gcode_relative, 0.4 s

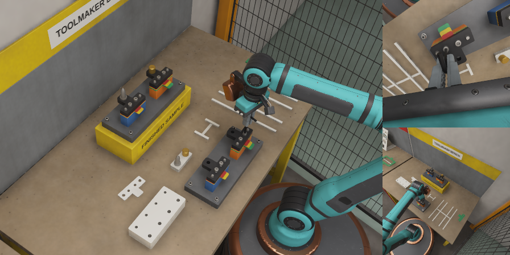R 326 8 159, 0 0 -100, 40 92 0, 6. Camera 147 1043 1292, 22 -62 -76, -91 -41 7

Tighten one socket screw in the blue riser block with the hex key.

G91 G1 X0.8 Y-0.2 Z4.5 A0.0 B0.0 C0.0 S0.0
